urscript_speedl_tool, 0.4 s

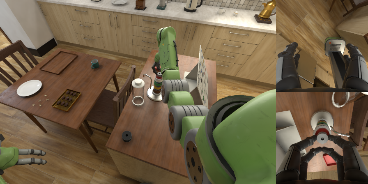R 148 593 665, 3 100 6, -91 0 42, 24, tips 19 -18 147, 18 22 147, -18 6 143, -18 -7 143. L -452 595 115, 0 100 0, 88 0 47, 126, tips 18 74 147, 18 -74 147, -18 -74 147, -18 74 147. Base. Head -28 50. Camera 797, 0 77 64, 100 0 0

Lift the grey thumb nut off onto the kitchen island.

speedl(in_tool([0.011, 0.030, -0.003, -0.13, 0.00, -1.95]), a=5) # right
rq_move(235) # right
set_thumb([0.000, 0.000, 0.000]) # right
set_index([0.000, 0.000, 0.000]) # right
set_middle([0.000, 0.000, 0.000]) # right
set_ring([0.000, 0.000, 0.000]) # right
speedl(in_tool([0.000, 0.000, 0.000, 0.00, 0.00, 0.00]), a=5) # left
rq_move(0) # left
set_thumb([0.000, 0.000, 0.000]) # left
set_index([0.000, 0.000, 0.000]) # left
set_middle([0.000, 0.000, 0.000]) # left
set_ring([0.000, 0.000, 0.000]) # left
set_base([0.000, 0.000, 0.000])
set_head([0.00, 0.00])
